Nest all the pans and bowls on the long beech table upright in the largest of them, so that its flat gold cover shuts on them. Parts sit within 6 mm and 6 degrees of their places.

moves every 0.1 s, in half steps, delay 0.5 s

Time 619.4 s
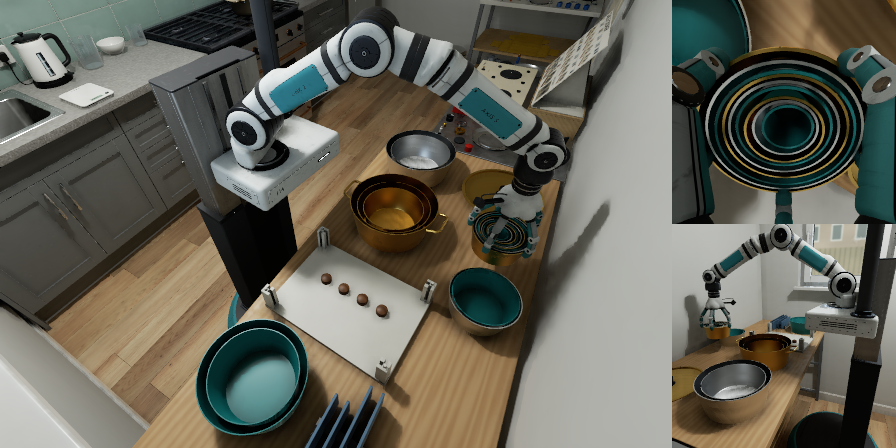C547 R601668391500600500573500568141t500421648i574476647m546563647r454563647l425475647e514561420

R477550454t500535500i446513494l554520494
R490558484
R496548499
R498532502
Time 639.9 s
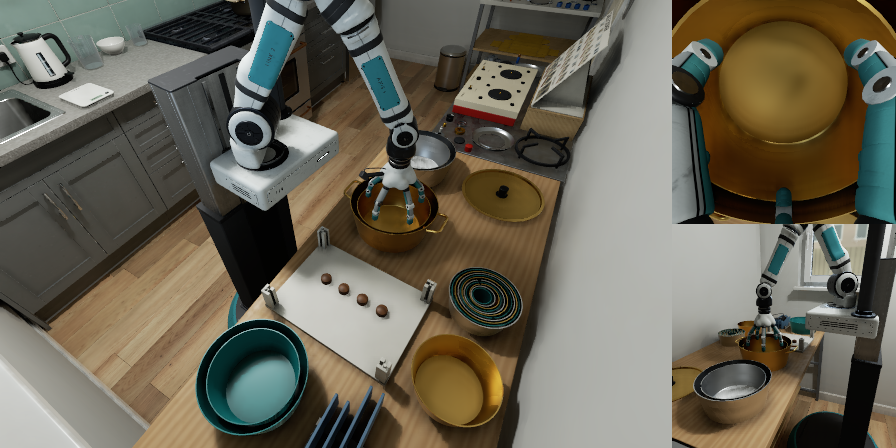C547 R539685438500600500573500568154t500415647i581474647m550569647r450569647l419474647e486534441

hold
hold
hold
Rt500498499i502500499m501501499r499501499l499499499
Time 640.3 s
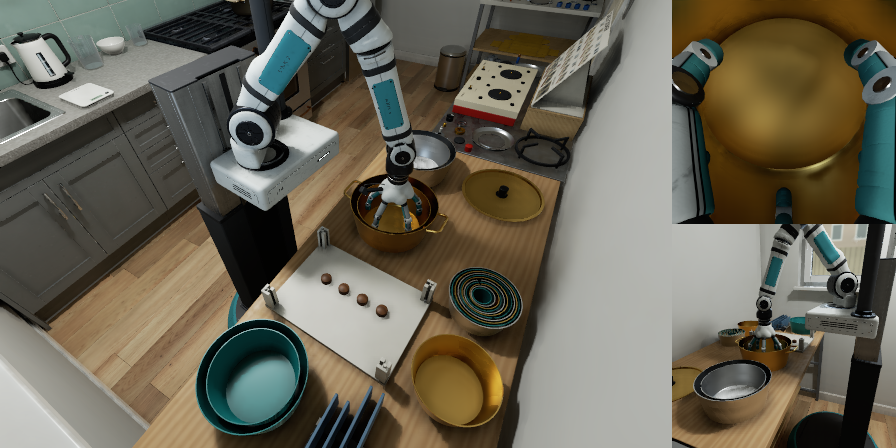C547 R539698438499600500573500568154t500415647i581474647m550569647r450569647l419474647e498541440

Rt500490496i510497496m506508496r494508496l490497496
Rt500478489i522493490m513518490r487518490l479493490
Rt500474484i527491485m517523485r483523485l473491485
Rt500476483i524492484m515521484r485522484l475492484
Rt500477485i525492484
Rt500475483i527492481m517524481r483524481l473491481
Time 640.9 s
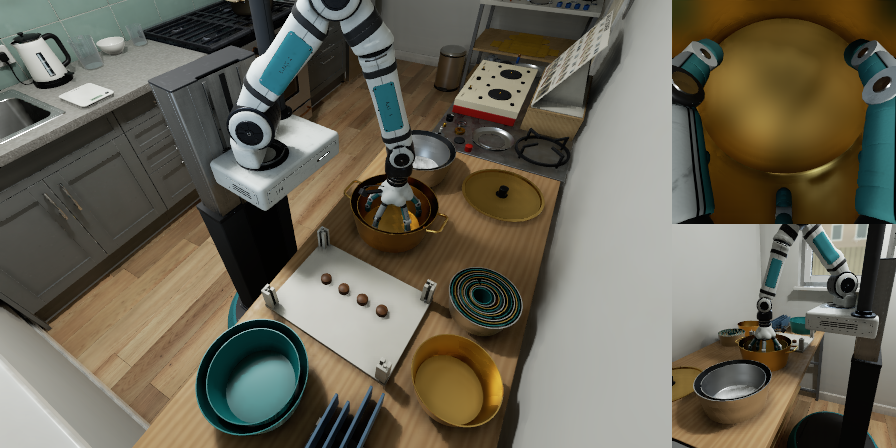C547 R539699438500600500573500568155t500415647i581474647m550569647r450569647l419474647e499542440

Rt500471481i532491477m519528477r481528477l469490477
Rt500468477i536490473m522532472r478532472l465489473
Rt500464474i539489468m524535467r476535467l462488469
Rt500461469i542488463m526538461r474538461l458487463
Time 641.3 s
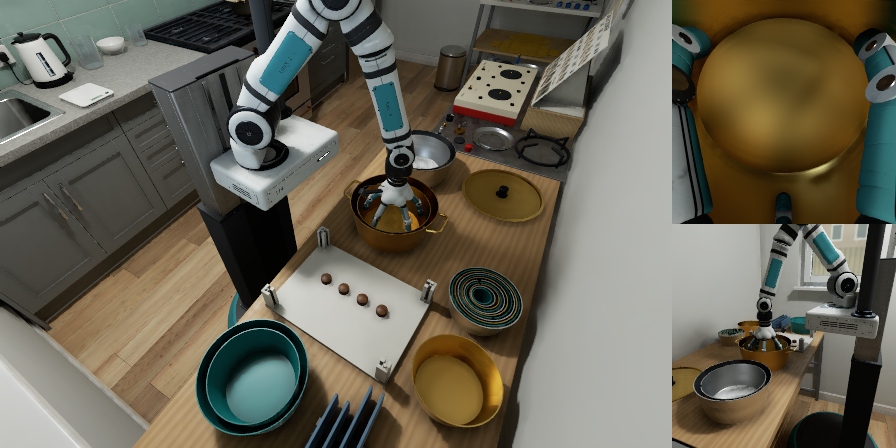C547 R539699438500600500573500568158t500406641i588471645m554574645r446574645l412471644e499542440

Rt500486491i532492477m520530474r480530475l468491476
Rt500481489
Rt500477487i533491475m520531473
Ri534489473r480528475l468488476
Rm521530472
